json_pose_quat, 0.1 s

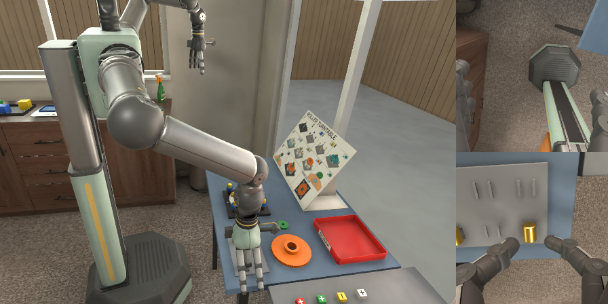R 331 -591 46, -1 -1 -100, -15 -99 1, 27, tips 0 -23 145, 23 103 129, 0 21 147, -23 102 129. L 420 268 416, 0 0 -100, 0 -100 0, 126, tips 0 76 145, 23 -74 147, 0 -74 147, -23 -74 147. Base. Camera 91 -1064 696, 31 82 -48, 94 -34 4
{"right": {"position": [0.331, -0.591, 0.046], "rotation": [0.004, 0.997, -0.076, -0.004], "gripper": 0.027, "thumb": [0.000, -0.023, 0.145], "index": [0.023, 0.103, 0.129], "middle": [0.000, 0.021, 0.147], "ring": [-0.023, 0.102, 0.129]}, "left": {"position": [0.420, 0.268, 0.416], "rotation": [0.001, -1.000, 0.000, 0.001], "gripper": 0.126, "thumb": [0.000, 0.076, 0.145], "index": [0.023, -0.074, 0.147], "middle": [0.000, -0.074, 0.147], "ring": [-0.023, -0.074, 0.147]}, "base": [0.000, 0.000, 0.000]}

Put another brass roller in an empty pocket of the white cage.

{"right": {"position": [0.334, -0.589, 0.026], "rotation": [0.004, 0.996, -0.087, -0.004], "thumb": [0.000, -0.023, 0.144]}, "left": {"position": [0.421, 0.268, 0.415], "rotation": [0.000, -1.000, 0.000, 0.001]}}
